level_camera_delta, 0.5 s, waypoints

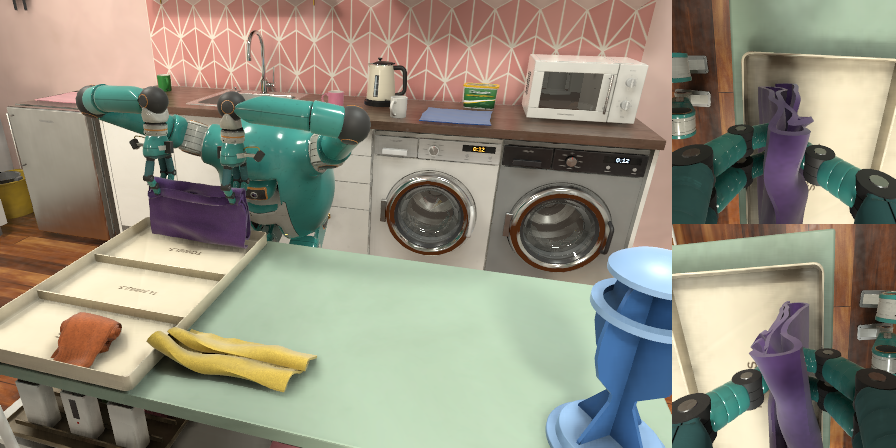R -476 464 1263, -3 99 -11, 28 12 95, 7, tips 0 -11 143, 12 11 145, -12 13 146. L -261 465 1200, -3 99 -11, -28 -11 -95, 5, tips 0 11 144, 12 -11 145, -12 -11 145. Base. Camera 1408, 0 41 91, 100 -1 0

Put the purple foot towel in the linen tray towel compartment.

R483576444516499495493t500521489i500485493m500482492 L483576444516500496495t500479488i500515493m500516493 B500500500
